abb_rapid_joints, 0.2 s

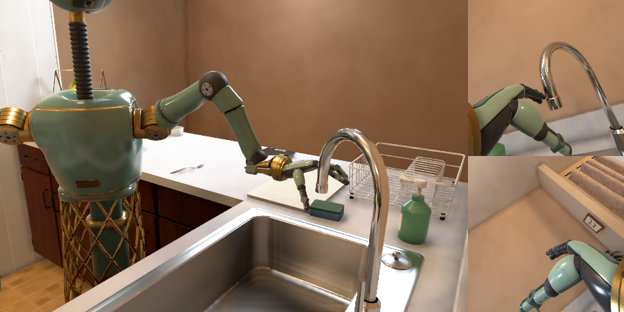R joints 145 65 43 110 66 -35 -53, 398 -108 1371, -13 98 17, 92 5 40, 81, tips 13 -10 103, 18 89 104, 3 90 105. L joints 136 37 -42 101 -13 65 40, 416 552 1112, 76 30 -58, -24 -70 -68, 81, tips 13 10 103, 18 -89 104, 3 -89 105. Torso joints 772. Camera 1096 232 1405, -95 17 -28, 17 99 1
T_ROB_R: MoveAbsJ [145.2,65.2,42.9,109.6,65.6,-35.2,-53.4], vmax, fine, tool0;
T_ROB_R: g_MoveTo 80.6;
T_ROB_R: Set_thumb [12.6,-10.3,103.3];
T_ROB_R: Set_index [17.8,89.0,104.3];
T_ROB_R: Set_middle [3.4,89.6,105.3];
T_ROB_L: MoveAbsJ [136.5,36.7,-42.1,101.3,-13.1,64.8,40.5], vmax, fine, tool0;
T_ROB_L: g_MoveTo 80.6;
T_ROB_L: Set_thumb [12.7,10.3,103.3];
T_ROB_L: Set_index [17.8,-89.0,104.3];
T_ROB_L: Set_middle [3.4,-89.5,105.3];
Set_torso [772.1];

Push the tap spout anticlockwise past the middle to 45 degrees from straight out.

T_ROB_R: MoveAbsJ [145.2,65.2,42.8,109.5,65.5,-35.4,-53.3], vmax, fine, tool0;
T_ROB_L: MoveAbsJ [136.4,33.0,-40.2,106.4,-7.9,67.5,36.9], vmax, fine, tool0;
